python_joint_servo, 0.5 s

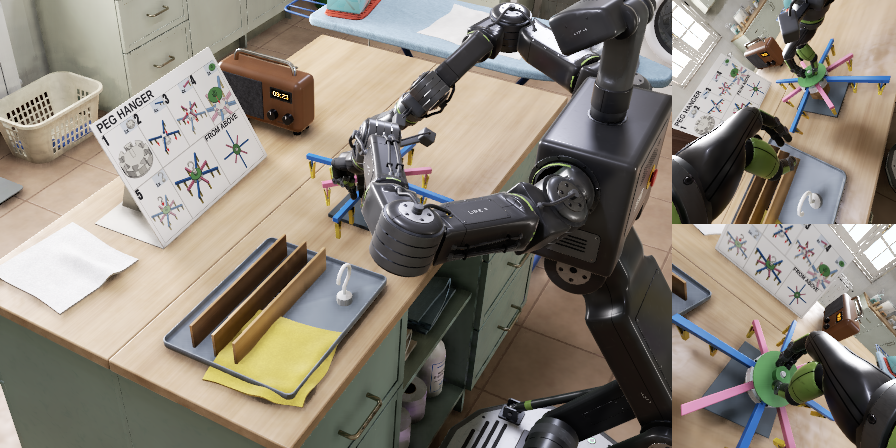R joints 98 27 -100 111 -122 79 -91, 491 -42 131, 0 0 -100, 100 1 0, 20, tips 15 29 124, 23 62 125, 7 65 125, -11 43 56, -22 42 51. L joints 127 65 -117 127 91 -51 24, 411 182 200, 1 0 -100, -77 64 -1, 22, tips 15 -28 125, 24 -65 126, 6 -66 125, -10 -40 66, -21 -39 59. Torso joints 429. Base. Camera -228 1393 1162, 40 -69 -60, -87 -50 0
right.servo_j([1.717, 0.471, -1.737, 1.933, -2.136, 1.376, -1.593])
right.gripper.move(0.020)
right.move_thumb(0.015, 0.029, 0.124)
right.move_index(0.023, 0.062, 0.125)
right.move_middle(0.007, 0.065, 0.125)
right.move_ring(-0.011, 0.043, 0.056)
right.move_little(-0.022, 0.042, 0.051)
left.servo_j([2.212, 1.129, -2.050, 2.225, 1.588, -0.894, 0.419])
left.gripper.move(0.022)
left.move_thumb(0.015, -0.028, 0.125)
left.move_index(0.024, -0.065, 0.126)
left.move_middle(0.006, -0.066, 0.125)
left.move_ring(-0.010, -0.040, 0.066)
left.move_little(-0.021, -0.039, 0.059)
torso.move(0.429)
base.move(0.000, 0.000, 0.000)

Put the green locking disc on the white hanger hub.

right.servo_j([1.703, 0.470, -1.747, 1.934, -2.155, 1.369, -1.582])
right.gripper.move(0.005)
right.move_thumb(0.015, 0.045, 0.120)
right.move_index(0.022, 0.054, 0.123)
right.move_middle(0.006, 0.056, 0.122)
right.move_ring(-0.011, 0.043, 0.055)
right.move_little(-0.021, 0.042, 0.051)
